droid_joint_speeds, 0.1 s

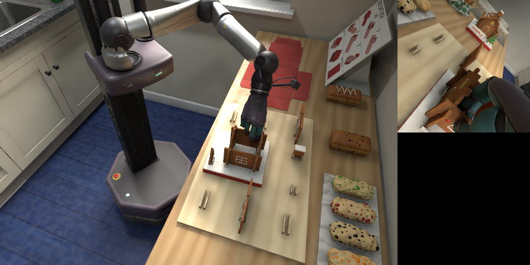R joints -79 86 -82 85 50 58 55, 557 221 949, -1 -8 -100, 65 -76 5, 2, tips 15 38 124, 24 56 125, 6 54 125, -10 43 56, -22 42 51. Torso joints 754. Base. Camera 930 -264 1612, -55 38 -74, 58 81 -1

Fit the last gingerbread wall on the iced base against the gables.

[-0.02, -0.01, 0.01, 0.02, 0.00, -0.01, 0.00, 1.00, 0.000, 0.000, 0.000, 0.000, 0.000, 0.000, 0.000, 0.000, 0.000, 0.000, 0.000, 0.000, 0.000, 0.000, 0.000, 0.000, 0.000, 0.000, 0.00]
